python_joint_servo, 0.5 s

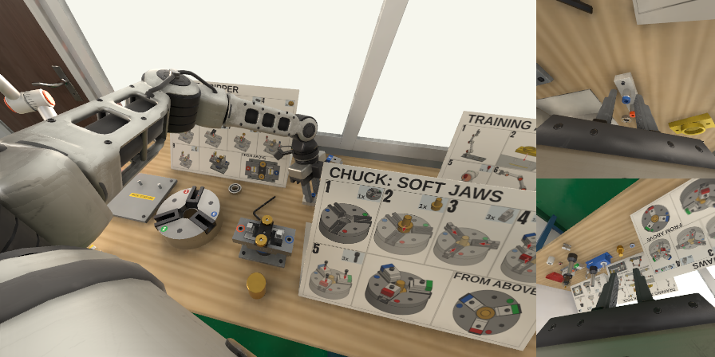R joints 108 117 -68 137 100 -89 21, 280 -411 331, 57 0 -82, 0 100 0, 26. L joints 85 27 -111 70 114 -59 -70, 510 105 38, -9 -33 -94, 97 -24 0, 31. Torso joints 473. Base. Head 29 46. Camera 111 39 498, 61 34 -72, 48 -88 0
right.servo_j([1.886, 2.045, -1.195, 2.389, 1.746, -1.556, 0.371])
right.gripper.move(0.026)
left.servo_j([1.484, 0.474, -1.934, 1.228, 1.993, -1.025, -1.227])
left.gripper.move(0.031)
torso.move(0.473)
base.move(0.000, 0.000, 0.000)
head.move(0.501, 0.798)

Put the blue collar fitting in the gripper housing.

left.servo_j([1.478, 0.471, -1.931, 1.222, 1.991, -1.026, -1.238])
left.gripper.move(0.000)
